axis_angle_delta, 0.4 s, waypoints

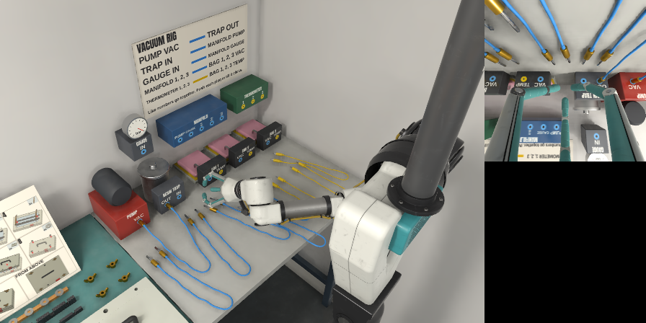R 648 -146 90, 83 -5 -56, 33 85 41, 26, tips 0 -19 199, 17 10 200, -17 10 199. Base. Camera -149 555 1101, 51 -57 -64, -74 -67 0

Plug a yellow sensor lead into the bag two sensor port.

position: -5.3 -15.7 0.2; rotation: 0.11 0.99 0.09 3.9; gripper: 2.6; thumb: 0.0 0.0 0.0; index: -0.1 -0.1 -0.1; middle: 0.0 0.0 0.0
base: 0.0 0.0 0.0
